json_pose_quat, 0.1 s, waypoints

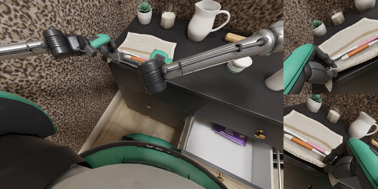R 432 59 888, 27 15 -95, 95 -19 24, 0, tips 16 37 125, 26 49 125, 2 48 126, -12 47 122, -28 86 110. L 469 240 889, 22 -24 -94, -94 21 -28, 0, tips 16 -38 125, 22 -54 126, 4 -50 126, -12 -45 120, -28 -49 110. Base. Head 14 55. Camera 132 17 1248, 42 14 -90, 24 -97 -4
{"right": {"position": [0.432, 0.059, 0.888], "rotation": [0.030, 0.757, 0.635, 0.151], "gripper": 0.000, "thumb": [0.016, 0.037, 0.125], "index": [0.026, 0.049, 0.125], "middle": [0.002, 0.048, 0.126], "ring": [-0.012, 0.047, 0.122], "little": [-0.028, 0.086, 0.110]}, "left": {"position": [0.469, 0.240, 0.889], "rotation": [0.014, -0.605, 0.779, -0.166], "gripper": 0.000, "thumb": [0.016, -0.038, 0.125], "index": [0.022, -0.054, 0.126], "middle": [0.004, -0.050, 0.126], "ring": [-0.012, -0.045, 0.120], "little": [-0.028, -0.049, 0.110]}, "base": [0.000, 0.000, 0.000], "head": [0.243, 0.961]}

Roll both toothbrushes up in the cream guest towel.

{"right": {"position": [0.434, 0.058, 0.890], "rotation": [0.000, 0.764, 0.632, 0.132], "thumb": [0.018, 0.069, 0.110], "index": [0.019, 0.034, 0.118], "middle": [0.004, 0.040, 0.121], "ring": [-0.013, 0.047, 0.122], "little": [-0.027, 0.089, 0.109]}, "left": {"position": [0.471, 0.239, 0.891], "rotation": [-0.012, -0.608, 0.781, -0.139], "thumb": [0.019, -0.072, 0.109], "index": [0.019, -0.034, 0.117], "middle": [0.005, -0.040, 0.121], "ring": [-0.011, -0.044, 0.120]}, "head": [0.242, 0.959]}
